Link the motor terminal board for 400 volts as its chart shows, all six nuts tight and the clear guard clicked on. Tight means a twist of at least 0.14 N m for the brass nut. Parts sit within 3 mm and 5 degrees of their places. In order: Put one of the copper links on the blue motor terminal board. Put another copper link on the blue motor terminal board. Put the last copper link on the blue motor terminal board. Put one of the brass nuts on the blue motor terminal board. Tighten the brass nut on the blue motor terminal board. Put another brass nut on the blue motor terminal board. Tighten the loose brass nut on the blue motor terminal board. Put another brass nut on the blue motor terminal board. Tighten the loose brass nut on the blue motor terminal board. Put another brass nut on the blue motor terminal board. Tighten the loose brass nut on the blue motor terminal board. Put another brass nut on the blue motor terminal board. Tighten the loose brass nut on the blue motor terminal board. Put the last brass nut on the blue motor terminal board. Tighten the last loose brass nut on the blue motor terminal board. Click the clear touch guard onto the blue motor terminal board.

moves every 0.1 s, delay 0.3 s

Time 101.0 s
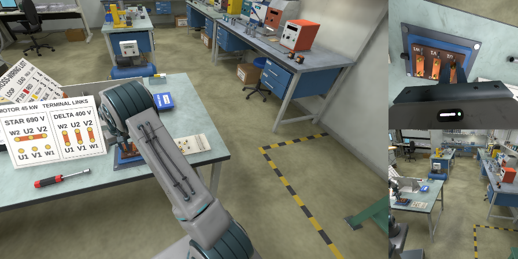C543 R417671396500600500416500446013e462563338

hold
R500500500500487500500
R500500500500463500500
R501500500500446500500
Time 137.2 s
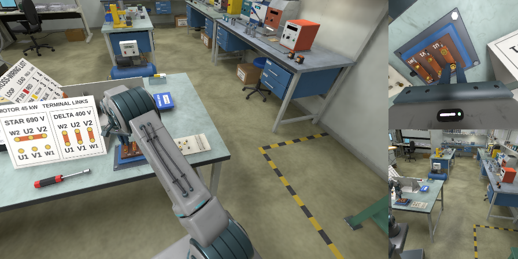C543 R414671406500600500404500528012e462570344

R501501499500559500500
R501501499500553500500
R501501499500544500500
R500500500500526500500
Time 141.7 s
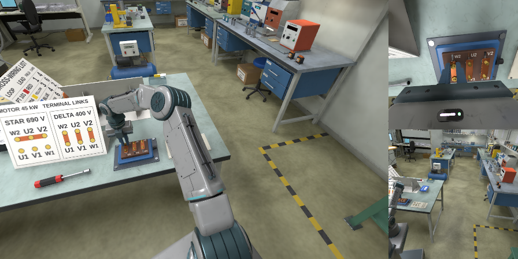C543 R414671405500600499599500515012e482577361

R501500499500561500500
R501500499500561500500
R501500499499560500500
R501500499499560500500
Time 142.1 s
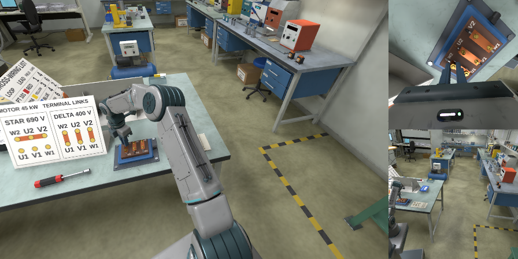C543 R414671405500600499574500433012e478574357

R501500499499561499500
R502500499499561499500
R502500499500561500500
R502500499500561500500
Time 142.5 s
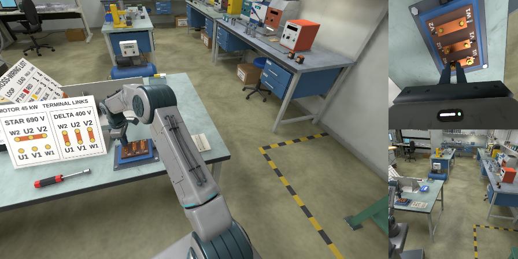C543 R414671405499600499495499400012e472571352

R501500499499560500500
R501500499499560500500
R501500499499561500500
R501500499499561500500
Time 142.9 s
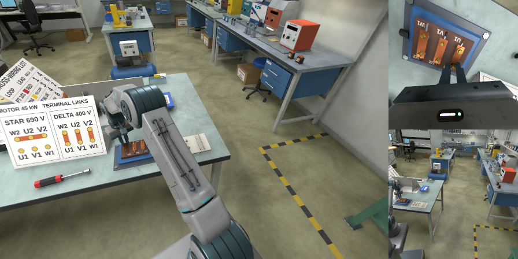C543 R414671405500600500418500442012e467570347

R501500499499561500500
R501501499499561500500
R501501499500560500500
R501501499500560499500
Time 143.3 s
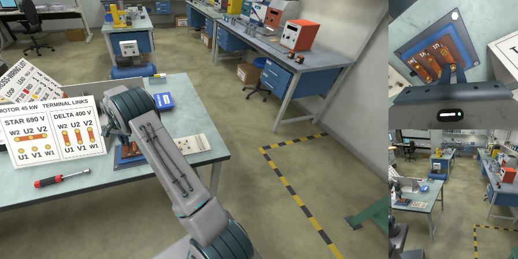C543 R415671406500600500404500527012e461570343

R501501499499557500500
R501501499499550500500
R501501499500536500500
R501500499500517499500
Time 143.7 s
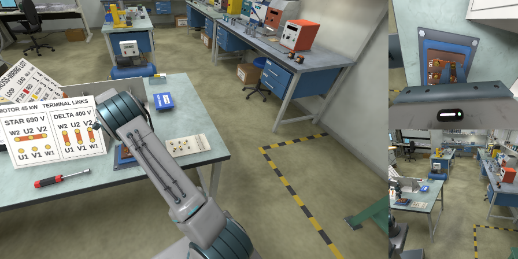C543 R415671406500600500461500592012e455571339

R501500500500505499500
hold
hold
R501500499500500500515
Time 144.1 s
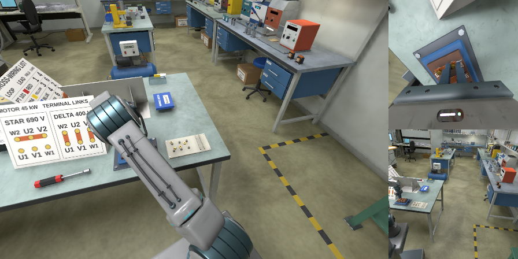C543 R415671406500600500513500599012e452572336

R501500499500500500509
R500500500
hold
R499500500500486500500
